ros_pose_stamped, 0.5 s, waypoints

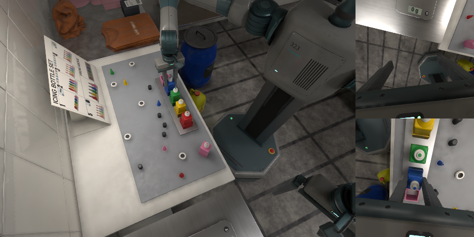R 397 -434 95, 0 0 -100, 93 -37 0, 39. L 550 261 297, 0 0 -100, 0 -100 0, 128. Base. Camera 826 55 876, -35 -35 -87, -73 69 2
right_pose: {position: {x: 0.3969, y: -0.4338, z: 0.0953}, orientation: {x: -0.827, y: -0.562, z: -0.001, w: 0.000}}
right_gripper: {position: 0.0394}
left_pose: {position: {x: 0.5505, y: 0.2614, z: 0.2968}, orientation: {x: -1.000, y: 0.000, z: 0.001, w: 0.000}}
left_gripper: {position: 0.1280}
base: {forward: 0.0000, left: 0.0000, turn_left: 0.000}

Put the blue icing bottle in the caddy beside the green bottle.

right_pose: {position: {x: 0.3966, y: -0.4338, z: 0.0917}, orientation: {x: -0.827, y: -0.562, z: -0.001, w: 0.000}}
right_gripper: {position: 0.0604}
left_pose: {position: {x: 0.5503, y: 0.2615, z: 0.2970}, orientation: {x: -1.000, y: 0.000, z: 0.001, w: 0.000}}
base: {forward: 0.0001, left: -0.0001, turn_left: 0.000}
